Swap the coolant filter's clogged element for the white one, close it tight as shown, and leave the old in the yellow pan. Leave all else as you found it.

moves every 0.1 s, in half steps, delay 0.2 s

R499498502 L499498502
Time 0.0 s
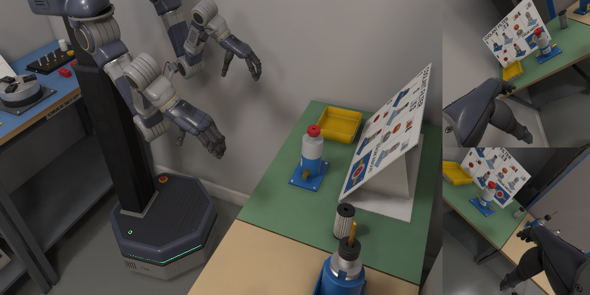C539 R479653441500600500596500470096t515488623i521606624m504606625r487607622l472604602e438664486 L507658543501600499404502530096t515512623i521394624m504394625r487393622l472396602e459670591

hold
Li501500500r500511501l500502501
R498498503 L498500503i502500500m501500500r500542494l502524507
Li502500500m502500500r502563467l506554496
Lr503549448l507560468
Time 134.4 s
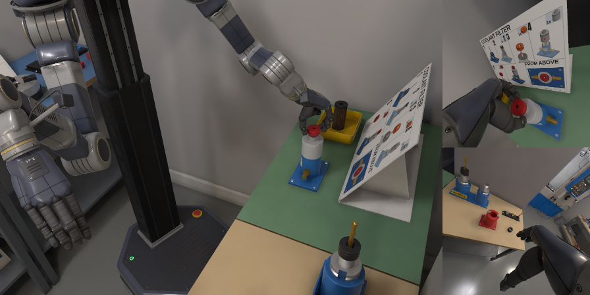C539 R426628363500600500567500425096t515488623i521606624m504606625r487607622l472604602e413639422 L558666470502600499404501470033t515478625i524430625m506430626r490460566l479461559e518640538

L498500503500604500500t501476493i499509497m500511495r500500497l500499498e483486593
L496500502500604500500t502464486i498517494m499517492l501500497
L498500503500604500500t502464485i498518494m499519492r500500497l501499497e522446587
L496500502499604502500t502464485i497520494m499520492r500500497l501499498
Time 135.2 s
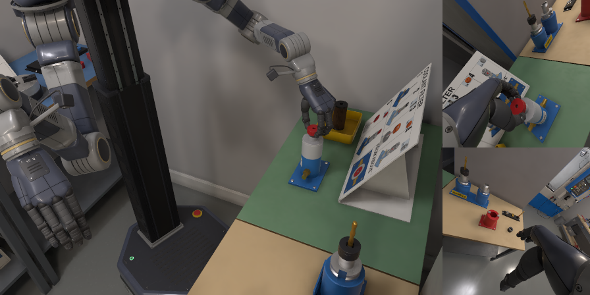C539 R426628363500600500567500425096t515488623i521606624m504606625r487607622l472604602e413639422 L557666471500600499452501588029t517475624i523431625m505431625r490460561l479460555e523625568

L499502502500596500500r500499498l500499498
L499502502500602500500
L497502500500606503500
L497502500502606501500t501466486r499499499l500499499
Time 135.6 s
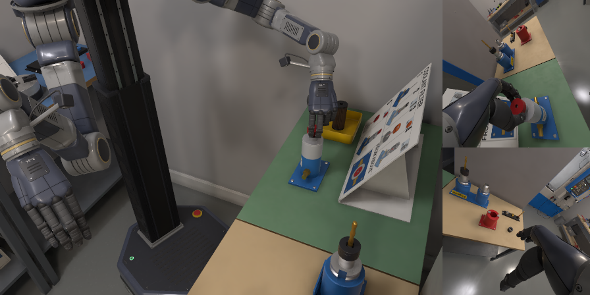C539 R426628363500600500567500425096t515488623i521606624m504606625r487607622l472604602e413639422 L557666471500600499529501596029t516475624i523431625m505431625r490459558l479459552e536613563

L497502500500606500500e552464402
L497502500502606501500
L497502500502606501500t501465486i498518494r500499499
L497502500502606501500e522464393
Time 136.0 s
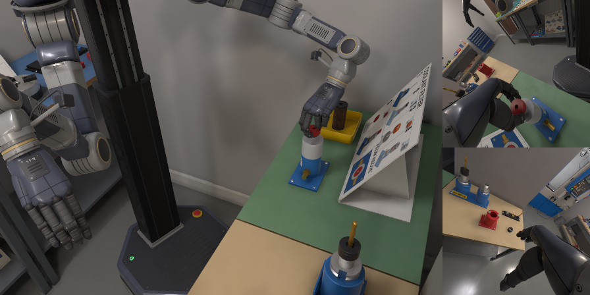C539 R426628363500600500567500425096t515488623i521606624m504606625r487607622l472604602e413639422 L557666471499600499584502554029t516475624i523432625m505431625r490459557l478458551e545608548

L496502499501608498500m501518493r500499499
L496500499501606498500
L496500499502578501500t501463485m500519492e499478438
L496500499502536501500
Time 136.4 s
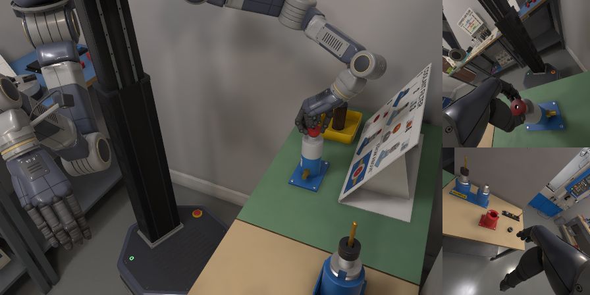C539 R426628363500600500567500425096t515488623i521606624m504606625r487607622l472604602e413639422 L557666471499600500594501466029t515476624i523433625m506432625r490458556l478458551e550600524

hold
hold
L499498502500500500500
hold
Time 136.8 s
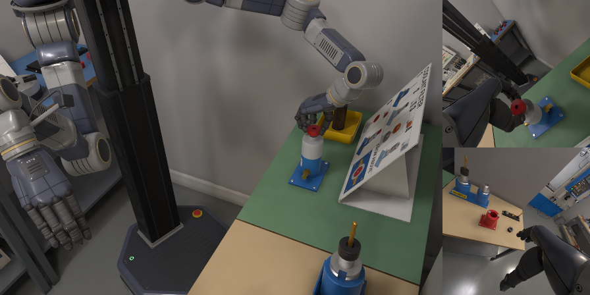C539 R426628363500600500567500425096t515488623i521606624m504606625r487607622l472604602e413639422 L558666471499600501583502444029t515476624i523433625m506432625r490457556l478458551e550598520

hold
hold
hold
L496500499500498500500t501478494i499510497m500511496
L496502499501488498500t500498500i500501500m500501500
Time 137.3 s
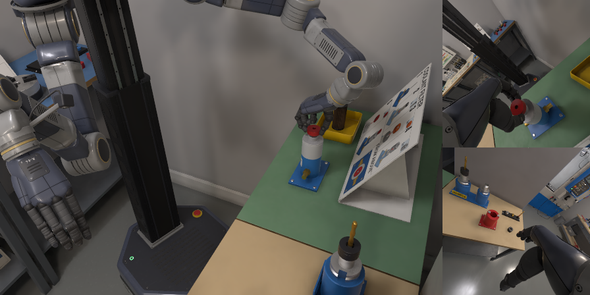C539 R426628363500600500567500425096t515488623i521606624m504606625r487607622l472604602e413639422 L558666471499600501583502444029t514476624i523433625m506431625r490457556l478458551e550598520

L496502499501454498500t500501500i500499500m500499500
L497500500500418500500t500502500i499497500m500498500e499522550
L499502502500404500500t500503500i499496500m500497500
L499500502500402500500t501506500i500493500m500493500r500501502l500501501e488528582
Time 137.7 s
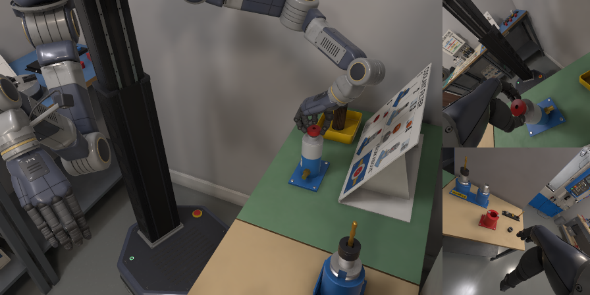C539 R426628363500600500567500425096t515488623i521606624m504606625r487607622l472604602e413639422 L557666471499600501597502475034t513479624i524430625m506430625r490457556l478458551e550600526

L498498503497400500500t501507500i500492500r500501504l501502503
L498496503498402499500t501504500i500496500m500496500l501503504e470534594
L498498503500402500500t501501500i500499500r500501506l501501505e464530590
L497498500500402500500
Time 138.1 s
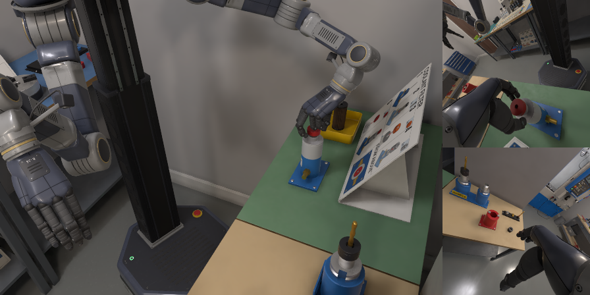C539 R426628363500600500567500425096t515488623i521606624m504606625r487607622l472604602e413639422 L557666471499600500587501549048t514485624i523422625m507423625r490459559l479460554e546608546

L497500500500402500500t500499500r500501505l500500503e454528580
L499498502498402499500t500499500r500500502
L499498502498408499500r500500502l500500502
L496498502500412500500
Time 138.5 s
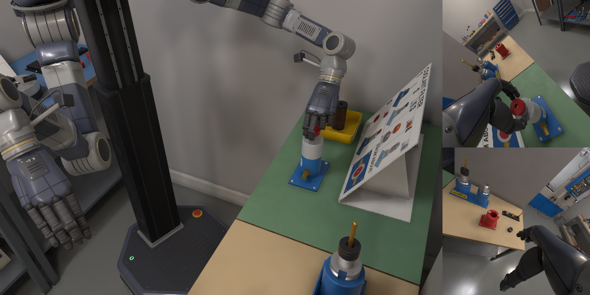C539 R426628363500600500567500425096t515488623i521606624m504606625r487607622l472604602e413639422 L557666471499600500539501592047t515485624i523423625m507422625r490460565l479461558e538612560

L494500501500414500500
L496498499500416500500
L498498499500414500500
L500500500500406500500
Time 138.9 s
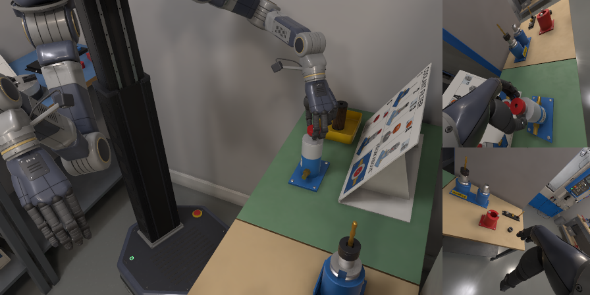C539 R426628363500600500567500425096t515488623i521606624m504606625r487607622l472604602e413639422 L557666471500600499472501596047t515484624i523423625m507422625r490460566l479461560e529617570

L500500503500402500500
L500500503501400498500
L500500503503400500500e486550409
L499500502503400500500
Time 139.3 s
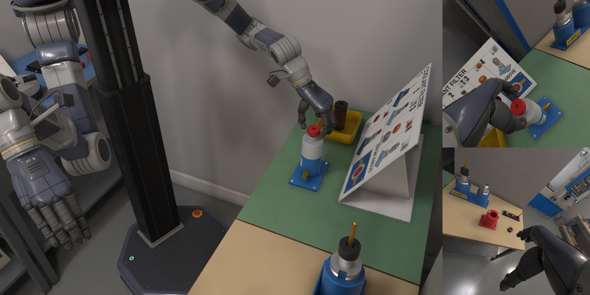C539 R426628363500600500567500425096t515488623i521606624m504606625r487607622l472604602e413639422 L557666470500600498416502554047t515484624i523423625m507422625r490460566l479461560e519631563

L499502502503400500500e516516401
L498504503504402501500
L498500503503420500500
L495500504502460501500
